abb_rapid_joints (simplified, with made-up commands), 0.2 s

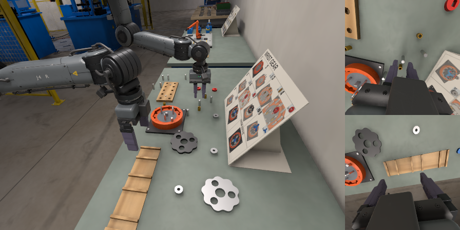R joints -24 13 -15 123 44 -98 -24, 270 -255 157, 0 0 -100, 0 -100 0, 94. L joints 2 -2 -15 83 6 -86 104, 428 139 68, -1 -1 -100, 100 7 -1, 27. Torso joints 680. Base. Camera 465 -614 506, -19 78 -59, 98 18 -7
T_ROB_R: MoveAbsJ [-24.2,13.4,-15.1,122.6,43.9,-98.0,-24.3], v10, fine, tool0;
T_ROB_R: g_MoveTo 94.0;
T_ROB_L: MoveAbsJ [2.2,-1.5,-15.3,83.0,5.7,-85.8,103.8], v10, fine, tool0;
T_ROB_L: g_MoveTo 26.7;
Set_torso [680.1];
Set_base [0.0,0.0,0.0];

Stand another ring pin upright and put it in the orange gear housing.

T_ROB_R: MoveAbsJ [-24.2,13.4,-15.0,122.6,43.9,-98.0,-24.3], v10, fine, tool0;
T_ROB_L: MoveAbsJ [2.2,-1.6,-15.2,82.7,5.8,-85.3,103.9], v20, fine, tool0;
Set_base [-0.1,0.0,0.0];
